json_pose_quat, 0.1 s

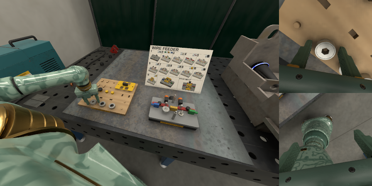R 334 -195 333, 0 0 -100, 0 -100 0, 110. L 296 517 36, 0 0 -100, 78 -63 0, 53. Base. Head 35 44. Camera 146 47 494, 59 41 -70, 57 -82 0
{"right": {"position": [0.334, -0.195, 0.333], "rotation": [0.000, 1.000, 0.000, -0.001], "gripper": 0.110}, "left": {"position": [0.296, 0.517, 0.036], "rotation": [0.001, -0.902, -0.432, -0.001], "gripper": 0.053}, "base": [0.000, 0.000, 0.000], "head": [0.611, 0.769]}

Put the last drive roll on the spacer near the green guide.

{"right": {"position": [0.335, -0.195, 0.333]}, "left": {"position": [0.296, 0.517, 0.037], "gripper": 0.029}}
